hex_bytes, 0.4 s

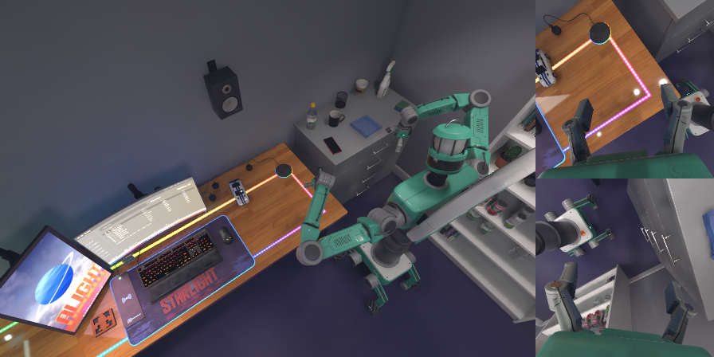R 695 1281 1108, 0 100 0, 19 0 98, 116. L 185 1263 824, -9 87 49, 98 0 18, 97. Base. Camera 1581, -5 82 57, 100 6 0

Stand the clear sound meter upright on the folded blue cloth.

8008008008008008000068008008008008008002A07B6B8F81A
